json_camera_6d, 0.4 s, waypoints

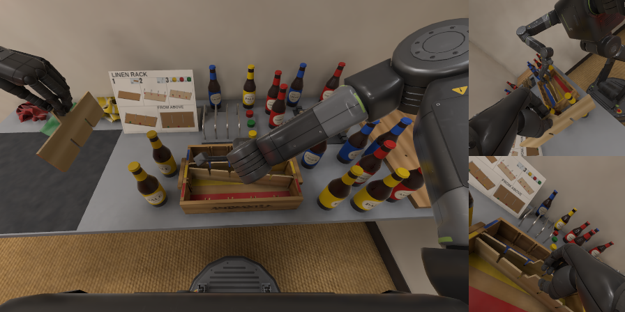R 16 22 583, 0 52 85, 1 -85 52, 15, tips 15 32 124, 21 62 126, 4 62 126, -12 63 122, -28 65 109. L -394 -100 405, 11 61 79, -99 4 11, 0, tips 13 -41 124, 16 -56 125, 4 -56 125, -12 -51 122, -28 -53 110. Base. Head 0 52. Camera 1413, 0 -61 -79
{"right": {"position": [0.016, 0.022, 0.583], "rotation": [-1.000, -0.009, 0.009, 0.012, -0.854, 0.520], "gripper": 0.015, "thumb": [0.015, 0.032, 0.124], "index": [0.021, 0.062, 0.126], "middle": [0.004, 0.062, 0.126], "ring": [-0.012, 0.063, 0.122], "little": [-0.028, 0.065, 0.109]}, "left": {"position": [-0.394, -0.100, 0.405], "rotation": [-0.033, 0.792, -0.610, -0.993, 0.041, 0.107], "gripper": 0.000, "thumb": [0.013, -0.041, 0.124], "index": [0.016, -0.056, 0.125], "middle": [0.004, -0.056, 0.125], "ring": [-0.012, -0.051, 0.122], "little": [-0.028, -0.053, 0.110]}, "base": [0.000, 0.000, 0.000], "head": [0.001, 0.900]}

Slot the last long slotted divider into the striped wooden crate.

{"right": {"position": [0.017, 0.044, 0.608], "rotation": [-1.000, -0.010, 0.009, 0.013, -0.855, 0.519], "gripper": 0.015, "thumb": [0.015, 0.032, 0.124], "index": [0.021, 0.062, 0.126], "middle": [0.004, 0.062, 0.126], "ring": [-0.012, 0.063, 0.122], "little": [-0.028, 0.066, 0.109]}, "left": {"position": [-0.394, -0.100, 0.405], "rotation": [-0.033, 0.792, -0.610, -0.993, 0.041, 0.108], "gripper": 0.000, "thumb": [0.016, -0.064, 0.114], "index": [0.020, -0.036, 0.116], "middle": [0.004, -0.048, 0.121], "ring": [-0.013, -0.051, 0.122], "little": [-0.027, -0.053, 0.110]}, "base": [0.000, 0.000, 0.000], "head": [-0.002, 0.900]}
